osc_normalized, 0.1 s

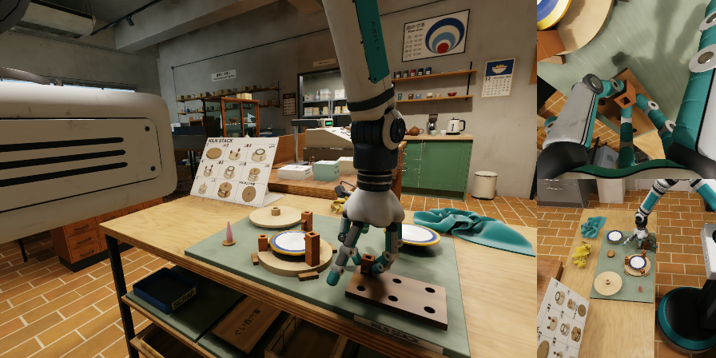R 508 -195 53, 0 0 -100, -1 -100 0, 22, tips 0 -20 147, 112 -36 129, 11 15 146, -11 15 147, -111 -36 131. Base. Camera 40 -279 325, 81 54 -22, 55 -84 -4

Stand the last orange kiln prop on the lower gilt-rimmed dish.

[0.003, -0.004, 0.019, 0.000, 0.000, 0.000, 0.94, 0.000, 0.035, -0.019, -0.006, 0.006, 0.006, -0.021, -0.028, -0.020, 0.014, -0.027, -0.019, 0.019, 0.006, 0.019, 0.000, 0.000, 0.000]
